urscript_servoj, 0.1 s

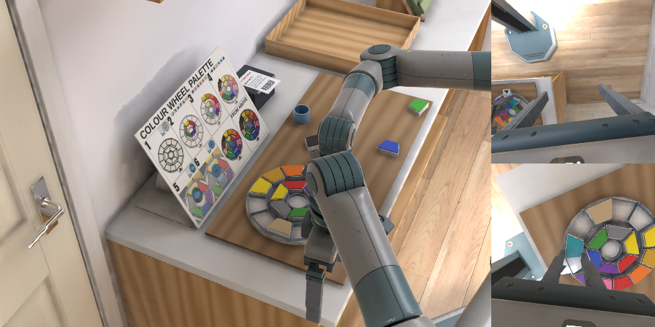R joints 75 12 -83 106 -104 98 36, 506 38 62, 0 0 -100, 83 -56 0, 41. L joints 117 78 -85 122 -68 113 -132, 404 447 333, 0 0 -100, 0 100 0, 128. Torso joints 658. Base. Camera 236 1160 1302, 29 -67 -68, -93 -38 -3
servoj([1.3013, 0.2131, -1.4437, 1.8485, -1.8107, 1.7073, 0.6294]) # right
rq_move(174) # right
servoj([2.0467, 1.3653, -1.4896, 2.1238, -1.1803, 1.9739, -2.2973]) # left
rq_move(0) # left
set_torso([0.658])
set_base([0.000, 0.000, 0.0000])

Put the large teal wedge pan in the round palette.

servoj([1.2865, 0.2153, -1.4555, 1.8462, -1.8288, 1.6953, 0.6259]) # right
rq_move(192) # right
set_base([0.000, 0.000, 0.0001])
